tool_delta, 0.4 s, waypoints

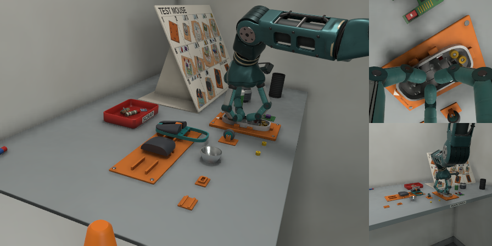R 173 291 764, 12 99 -6, 14 -7 -99, 15, tips 0 -16 137, 13 8 136, -14 8 136. Base. Camera 307, 3 38 93, 100 -8 0

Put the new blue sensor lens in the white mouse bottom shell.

R502501485500500500508t500496500i504502500m497501500
